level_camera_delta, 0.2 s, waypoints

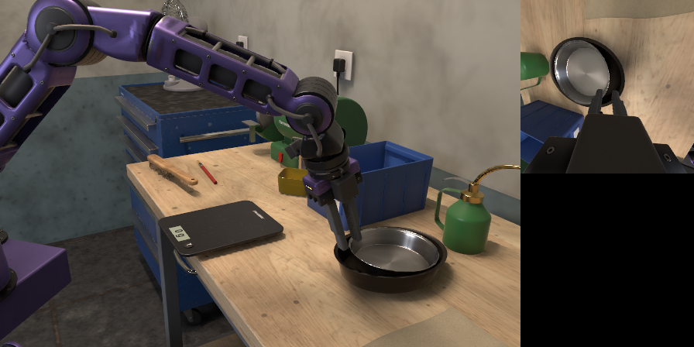R 146 366 662, 31 94 15, -83 34 -43, 17. Camera 444, 0 36 93, 100 0 0

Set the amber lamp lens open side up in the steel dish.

R460491579488480499500
